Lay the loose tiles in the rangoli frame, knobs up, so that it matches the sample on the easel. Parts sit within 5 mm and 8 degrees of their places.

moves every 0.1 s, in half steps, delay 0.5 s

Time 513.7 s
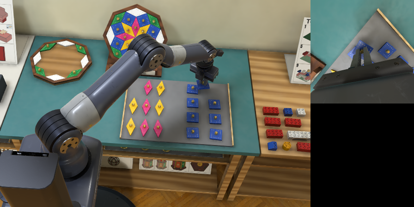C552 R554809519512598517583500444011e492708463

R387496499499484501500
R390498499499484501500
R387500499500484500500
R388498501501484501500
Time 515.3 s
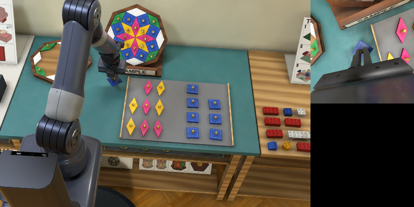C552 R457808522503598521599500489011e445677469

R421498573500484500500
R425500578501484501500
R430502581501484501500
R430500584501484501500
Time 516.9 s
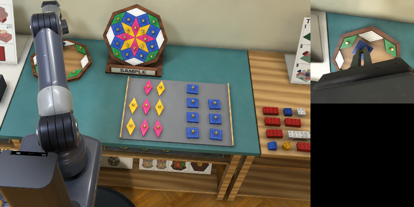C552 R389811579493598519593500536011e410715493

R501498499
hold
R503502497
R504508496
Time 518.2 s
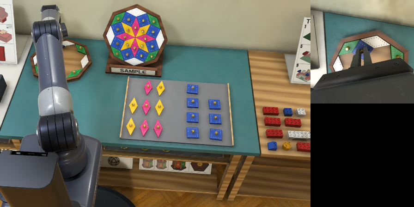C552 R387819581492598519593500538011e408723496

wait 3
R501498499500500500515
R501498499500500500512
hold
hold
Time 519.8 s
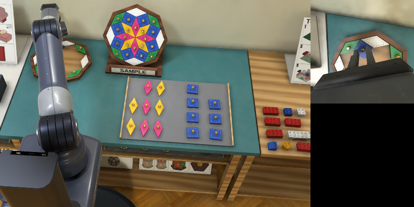C552 R387816581492598519593500538023e409721495

R570496408497510500500
R569500415497510500500
R573500416497510500500
R575500422497510500500
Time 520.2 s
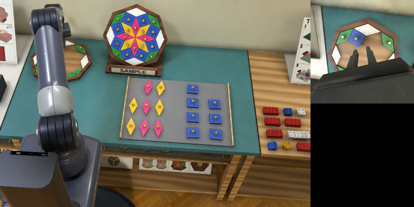C552 R395809571493598519595500533027e412705490

R579498424499510499500
R584498425499510499500
R588498430497510500500
R592500434497510500500
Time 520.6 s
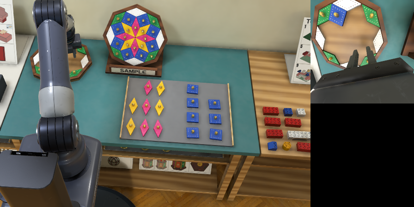C552 R410809552494598518597501525027e420690482

R596500439497510500500
R598500445497510500500
R603500453499510499500
R606498459499510499500
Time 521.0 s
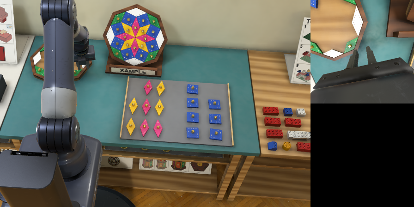C552 R425809537496598518598501519027e429682476

R607496464497510500500
R607498469497510500500
R609500475499510499500
R609500478499510499500
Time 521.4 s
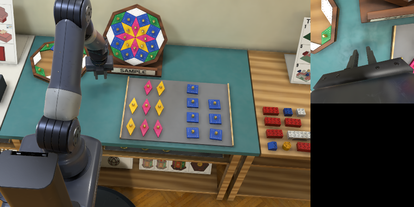C552 R448809522497599516599502510027e441678471

R609500481499510499500
R611498484499512499500
R613498485499512499500
R611500486497510500500
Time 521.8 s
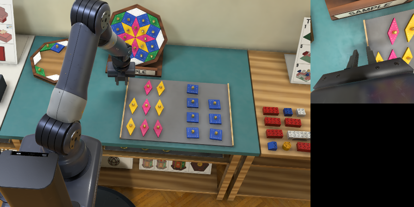C552 R471808515498599515600502503027e454678466

R608498486497510500500
R607498485499510499500
R606498483499510499500
R607500482499510499500
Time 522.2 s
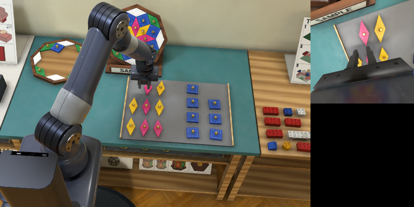C552 R496808511499599515600501495027e467681463

R604502482499510499500
R606504480499510499500
R606504480499510499500
R605508479499510499500
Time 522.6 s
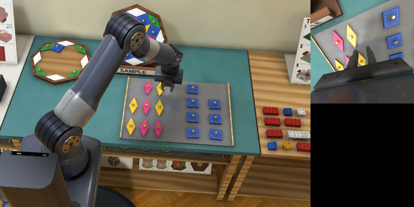C552 R520808508500599513599502487027e479688460

R596514481499510499500
R580520485499510499500
R556524488499508499500
R533520492
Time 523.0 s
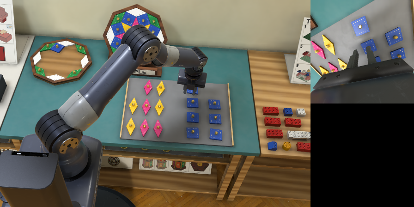C552 R544809504501599512598501480027e490698457

R513510496
hold
hold
hold
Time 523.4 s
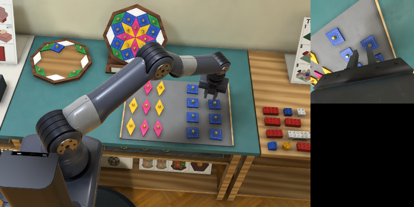C552 R563811501502599510596501473027e500713454

hold
R500508500
R500520500
R500524500
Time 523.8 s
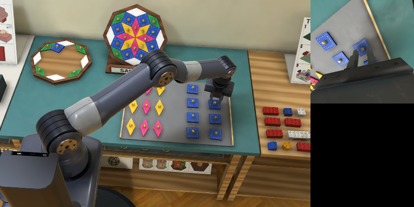C552 R569815499503599510596500471027e503719454

R500516500
R497508500
hold
R499498499
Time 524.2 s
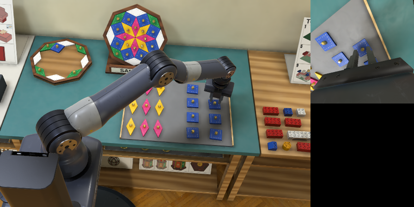C552 R569817499503599510596500471027e503719454

R499498499500502500474
hold
hold
hold
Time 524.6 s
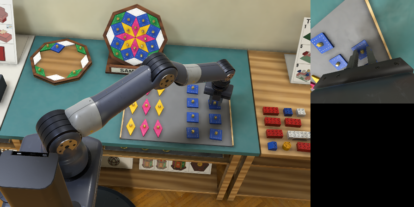C552 R569820499503599510596500471027e503722455

hold
hold
hold
hold
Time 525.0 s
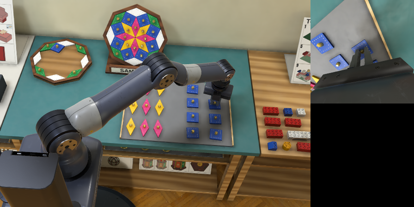C552 R569820499503599510595500470014e503722455

R499482499
R499466499
R486460502500498500500
R467468505
R444468510500496500500
R423470513500494500500
R404476521500494500500
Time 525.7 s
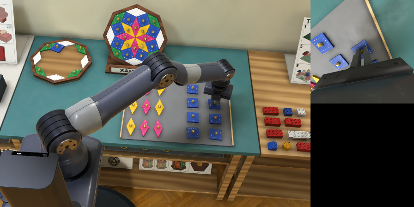C552 R569819499503599510595500470011e503721455

R394486522500496500500
R390494521500496500500
R390496518500494500500
R391496517499494501500
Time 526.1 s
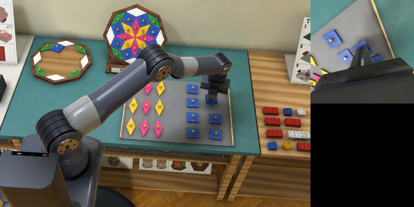C552 R563812501503599510596500472011e499711455

R387496515500496503500
R389500514501496501500
R389502514500494500500
R389500514500494500500
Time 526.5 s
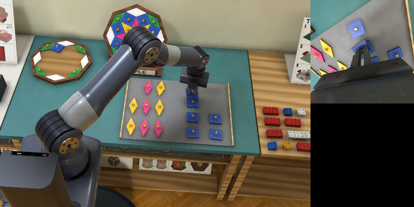C552 R544809505503599510597500475011e488696458

R392496514501494501500
R392496514
R391498517499496501500
R389498516499494501500
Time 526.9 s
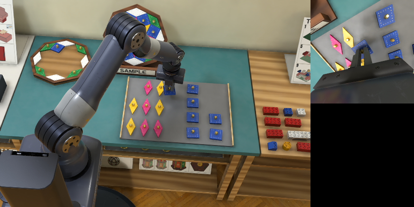C552 R516808509502599510598500479011e476687461

R389500516500494500500
R390500521501494501500
R392500524501494501500
R396500528
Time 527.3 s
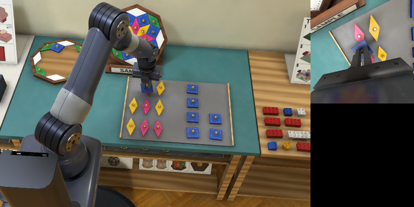C552 R495808512502599511598500483011e464681464

R397500535500496500500
R400498544499494501500
R401498551500494503500
R409500560501494501500
